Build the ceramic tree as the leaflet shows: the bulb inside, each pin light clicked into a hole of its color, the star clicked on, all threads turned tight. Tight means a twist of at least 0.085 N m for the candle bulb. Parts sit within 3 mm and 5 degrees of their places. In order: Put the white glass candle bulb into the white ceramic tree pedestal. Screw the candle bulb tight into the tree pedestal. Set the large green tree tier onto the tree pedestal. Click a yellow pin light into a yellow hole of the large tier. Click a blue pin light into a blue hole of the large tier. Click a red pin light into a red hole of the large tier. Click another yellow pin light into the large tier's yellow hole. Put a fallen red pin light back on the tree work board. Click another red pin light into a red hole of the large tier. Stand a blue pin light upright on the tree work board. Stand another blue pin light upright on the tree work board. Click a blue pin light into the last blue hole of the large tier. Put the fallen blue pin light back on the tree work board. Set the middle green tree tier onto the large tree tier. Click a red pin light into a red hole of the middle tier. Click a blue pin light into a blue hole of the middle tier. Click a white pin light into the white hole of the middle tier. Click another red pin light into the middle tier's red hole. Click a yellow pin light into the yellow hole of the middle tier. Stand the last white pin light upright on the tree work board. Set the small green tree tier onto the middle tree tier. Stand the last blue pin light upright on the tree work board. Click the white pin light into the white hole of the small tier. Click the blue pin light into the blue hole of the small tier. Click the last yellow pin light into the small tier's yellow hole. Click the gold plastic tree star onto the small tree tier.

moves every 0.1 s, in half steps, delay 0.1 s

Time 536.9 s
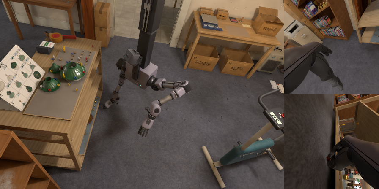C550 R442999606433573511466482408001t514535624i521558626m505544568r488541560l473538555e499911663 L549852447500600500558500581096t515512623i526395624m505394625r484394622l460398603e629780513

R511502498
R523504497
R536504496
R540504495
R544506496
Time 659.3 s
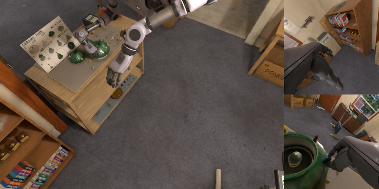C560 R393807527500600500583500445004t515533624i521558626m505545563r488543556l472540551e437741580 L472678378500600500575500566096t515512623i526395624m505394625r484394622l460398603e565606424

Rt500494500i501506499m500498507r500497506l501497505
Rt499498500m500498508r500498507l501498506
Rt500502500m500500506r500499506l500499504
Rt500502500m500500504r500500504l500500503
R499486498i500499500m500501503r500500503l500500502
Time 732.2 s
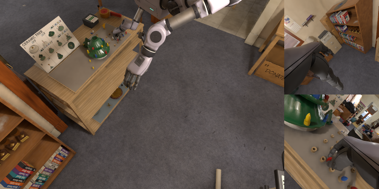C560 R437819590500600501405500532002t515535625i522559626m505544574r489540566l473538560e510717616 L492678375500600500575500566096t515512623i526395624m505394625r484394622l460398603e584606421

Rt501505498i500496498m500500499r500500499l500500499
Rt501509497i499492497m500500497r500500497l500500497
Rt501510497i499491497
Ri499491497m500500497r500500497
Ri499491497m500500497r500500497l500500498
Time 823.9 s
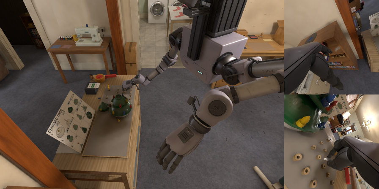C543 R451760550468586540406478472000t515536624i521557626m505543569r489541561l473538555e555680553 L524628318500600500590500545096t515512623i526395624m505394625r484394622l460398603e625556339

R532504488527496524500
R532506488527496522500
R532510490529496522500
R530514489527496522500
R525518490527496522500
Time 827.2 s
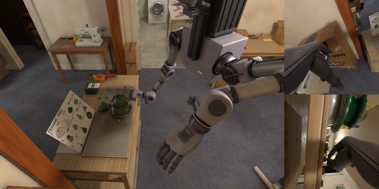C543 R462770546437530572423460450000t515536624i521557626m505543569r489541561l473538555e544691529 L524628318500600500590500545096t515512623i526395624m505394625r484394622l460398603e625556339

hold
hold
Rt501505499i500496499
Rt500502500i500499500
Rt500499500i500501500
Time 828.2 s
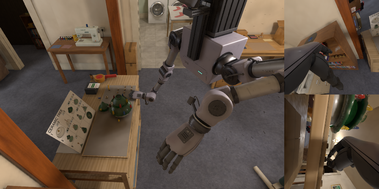C543 R462770546437528572424460449002t514534625i522559626m505543569r489541561l473538555e542691527 L524628318500600500590500545096t515512623i526395624m505394625r484394622l460398603e625556339

Rt501491500i501508500m500500504r500499503l500500503
Rt500493500m500500504r500499504l500499504
Rm500500503r500500503
Rm500500502r500500502
Rl500500501
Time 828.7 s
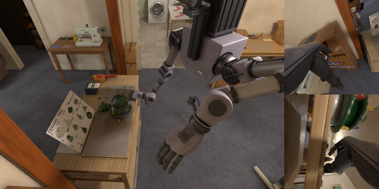C543 R462770546437528572424460449015t515525625i522568626m505543573r489540564l473537558e542691527 L524628318500600500590500545096t515512623i526395624m505394625r484394622l460398603e625556339

Rr500500501
R500498500
R500488500
R499476502498500499500
R499464504491500494500
R497454505485500486500
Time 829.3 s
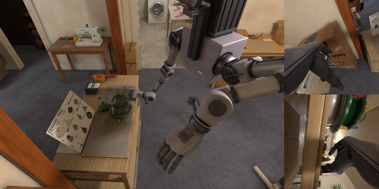C543 R462767546437528572424460449016t515525625i522568626m505543574r489540566l473537559e547691530 L524628318500600500590500545096t515512623i526395624m505394625r484394622l460398603e625556339

R495456505479500480500
R495460505473500478500
R493462504473498478500
R495466505475498479500
R498478501483498487500
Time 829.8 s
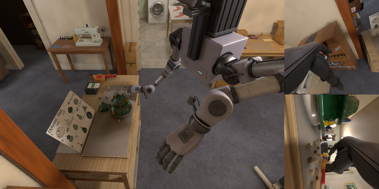C543 R461757547445555563416465457016t515525625i522568626m505543574r489540566l473537559e563682550 L524628318500600500590500545096t515512623i526395624m505394625r484394622l460398603e625556339

hold
hold
hold
R492486498
R483474493
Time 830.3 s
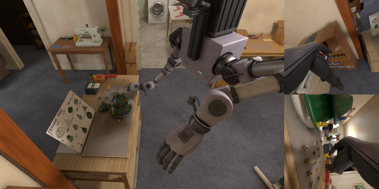C543 R461755547447560560415466459016t515525625i522568626m505543574r489540566l473537559e564681551 L524628318500600500590500545096t515512623i526395624m505394625r484394622l460398603e625556339

R467480483
R453496473
R450506470
R455508475
R473506485
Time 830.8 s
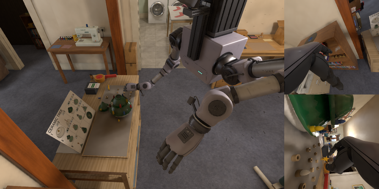C543 R451753542447560560415466459016t515525625i522568626m505543574r489540566l473537559e557684546 L524628318500600500590500545096t515512623i526395624m505394625r484394622l460398603e625556339

hold
hold
hold
B501499500
B507496500
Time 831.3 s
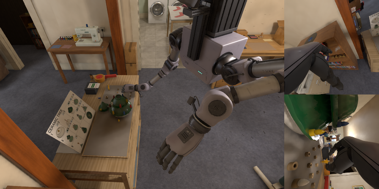C543 R449753541447560560415466459016t515525625i522568626m505543574r489540566l473537559e556685545 L524628318500600500590500545096t515512623i526395624m505394625r484394622l460398603e625556339

B517490500
B522488500
B518491500
hold
hold
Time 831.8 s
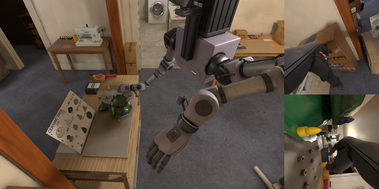C543 R440753541447560560416466459016t515525625i522568626m505543574r489540566l473537559e548685546 L514628318500600500590500545096t515512623i526395624m505394625r484394622l460398603e616556339

hold
hold
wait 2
Rt500499500i500502500
Rt500491502i501511502
Rt500478502i502524502
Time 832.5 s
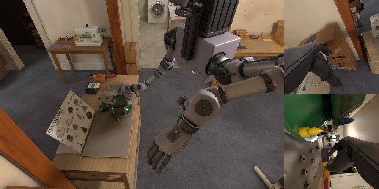C543 R440753541447560560415466459017t515525625i522569626m505543574r489540566l473537559e548685545 L515628318500600500590500545096t515512623i526395624m505394625r484394622l460398603e616556339

Rt500469499i503531499
Rt501472496i503525496
hold
hold
hold
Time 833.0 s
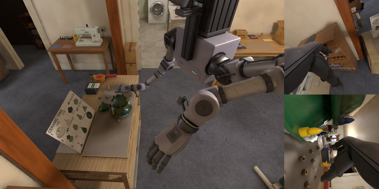C543 R440753541447560560415466459066t515491623i525600626m505543574r489540566l473537559e548685545 L515628318500600500590500545096t515512623i526395624m505394625r484394622l460398603e616556339

Rt500499500
hold
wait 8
R487484501495502495500t500508502i500500499
R470470502487502488500t500512502i500497500
R445470498480502482500t500514501i500494499
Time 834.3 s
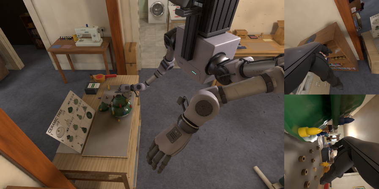C543 R440752541448561559415467460067t515489623i525600626m505543574r489540566l473537559e548685546 L515628318500600500590500545096t515512623i526395624m505394625r484394622l460398603e616556339

R425482492475504479500t500513496i500495499
R411488476469504475500t500510492
R411492468467504475500t500510488i500495497
R413496454466504472500t500509487i500493493
R414496442465506470500t500510491i500490489
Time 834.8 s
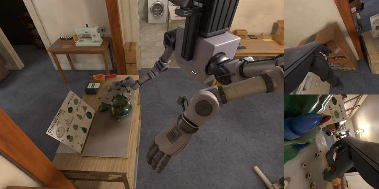C543 R422748537463582543408476469042t516510617i524591626m505543574r489540566l473537559e535686541 L515628318500600500590500545096t515512623i526395624m505394625r484394622l460398603e616556339

R420494429463504469500t500510495i500491486
R434496420465504470500t500509499i500491490
R448502418466504472500i499490495
R462508424469504477500t500501500i500496500
R478518442474502481500t500505498i500496498m500500499r500500499l500500499
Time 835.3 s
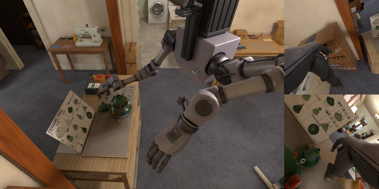C543 R403748517488598515403492478021t516524609i523575610m505543574r489540566l473537559e511685524 L515628318500600500590500545096t515512623i526395624m505394625r484394622l460398603e616556339

R487528463481502487500t500497500i500499500m500500501r500500501l500500501
R494528484488502491500t499500500i500496499r500500501l500500501
R501518496t500501499i499494498m500500499r500500499l500501500
Rt502515495i499484493m500500497r500500497l500500498
Rt500500501i500499501m500501500r500500499l500500499
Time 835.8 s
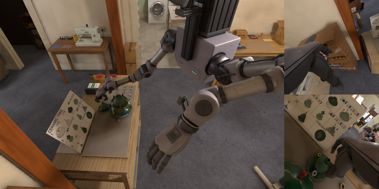C543 R401754508500600500402500480015t515526608i523567608m505543574r489540566l473538560e501681517 L515628318500600500590500545096t515512623i526395624m505394625r484394622l460398603e616556339

Ri500504503m500500501r500500501
Rt499492503m500500502l500500501
R500500500
hold
hold
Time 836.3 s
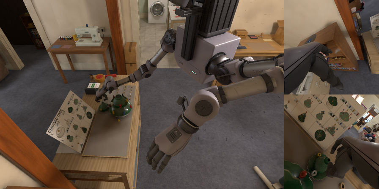C543 R401754508500600500402500480016t515525609i523568610m505543574r489540566l473538559e501681517 L515628318500600500590500545096t515512623i526395624m505394625r484394622l460398603e616556339

R500510500
R500518500
R501520498
R500518500
R500516500
R498512499
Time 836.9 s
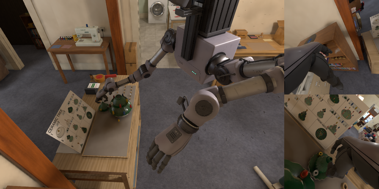C543 R401758508500600500402500480016t516525609i523568610m505543574r489540566l473538559e500680515 L515628318500600500590500545096t515512623i526395624m505394625r484394622l460398603e616556339

R500506500
hold
hold
hold
Rt500502500i500498500
Rt500506500i500495500
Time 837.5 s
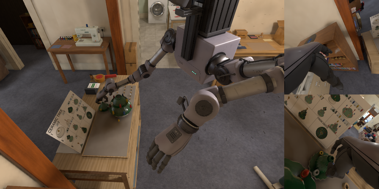C543 R401759508500600500402500480016t516525609i523568610m505543574r489540566l473538559e499680514 L515628318500600500590500545096t515512623i526395624m505394625r484394622l460398603e616556339

Rt500505500
Ri500495500
Ri500495500
Rt500501500i500495500
Rt500502500i500495500
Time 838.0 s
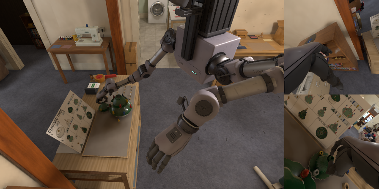C543 R401759508500600500402500480008t516530609i522562610m505543574r489540566l473538559e499680514 L515628318500600500590500545096t515512623i526395624m505394625r484394622l460398603e616556339

Rt500503500i500495500
Rt500504500i500500499
R500502500t500501499i500498499
Rt501504497i500494496m500500498r500500499l500500499
Rt501507496i499490495m500500497r500500497l500500497
Rt501504498i500494497m500500497
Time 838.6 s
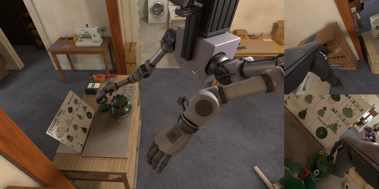C543 R401760508500600500402500480004t516532608i522558610m505544573r489540565l473538559e499680514 L515628318500600500590500545096t515512623i526395624m505394625r484394622l460398603e616556339

Rm500500497r500500497
Rm500500497r500500497l500500498
Rm500500497l500500498
Rm500500497r500500497l500500498
Rm500500497r500501497l500501498
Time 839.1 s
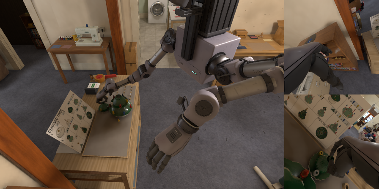C543 R401760508500600500402500480004t516532608i522557610m505544569r489540561l473538555e499680514 L515628318500600500590500545096t515512623i526395624m505394625r484394622l460398603e616556339

R500496500
R500494500m500500497r500501497l500501498
R500486500
R500478500t500506498m500501497r500501498l500501498
R500474500
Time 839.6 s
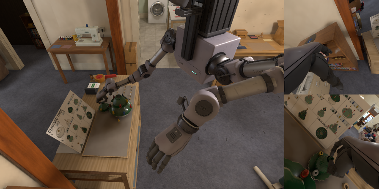C543 R401758508500600500402500480004t516532608i522556609m505544564r488541556l473539552e500681515 L515628318500600500590500545096t515512623i526395624m505394625r484394622l460398603e616556339

R498476501
R498482501t501506498i500494498r500501500l500501499
R498490499t501505498i500495498
Rt501505498i500495498
Rt499499502i500501502m500499511r500497510l501497509
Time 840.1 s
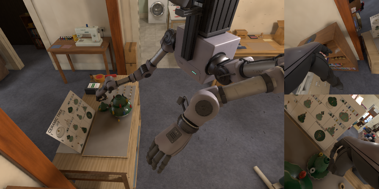C543 R401753508500600500402500480000t516538606i521551607m505545563r488543556l472540551e501681517 L515628318500600500590500545096t515512623i526395624m505394625r484394622l460398603e616556339

Rt499501503i500500503l501497509
Rt500502503
Rt500499501i500505501
Rt500494500i501509500m500500501
Rt500490500i501512500
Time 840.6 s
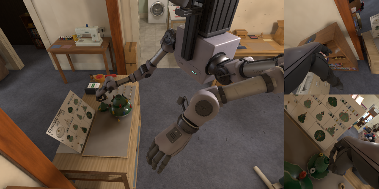C543 R400753508500600500402500480000t515539609i521552610m505544574r489540566l473537559e501681517 L515628318500600500590500545096t515512623i526395624m505394625r484394622l460398603e616556339

Rt500488501i501512500
Rt500491500i501509500
hold
hold
hold
